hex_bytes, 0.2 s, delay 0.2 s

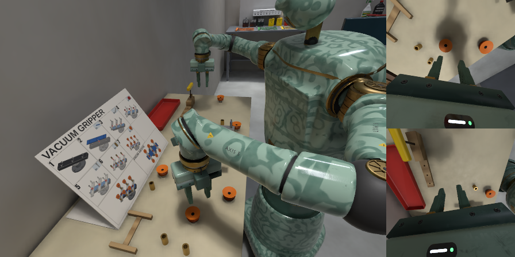R 23 385 974, -1 100 1, 99 1 -14, 28. L -17 444 349, 0 100 2, 94 -1 34, 38. Base. Camera 566, -4 55 83, 100 7 0

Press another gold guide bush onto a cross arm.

800800800800800800BDD6E36DF88780C805810A82800800800
